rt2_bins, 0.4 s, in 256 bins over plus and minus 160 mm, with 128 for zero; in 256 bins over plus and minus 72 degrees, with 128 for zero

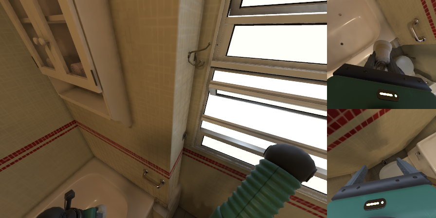R 26 -570 1076, 7 -41 -91, -99 -12 -2, 102. L 400 104 1231, 19 -17 -97, -36 -93 9, 35. Base. Head -35 34. Camera 103 -54 1913, 67 -48 -56, -58 -81 0

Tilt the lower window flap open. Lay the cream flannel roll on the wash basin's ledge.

0 142 166 86 148 133 126 0 98 146 71 140 142 141 177 128 128 128 128 128
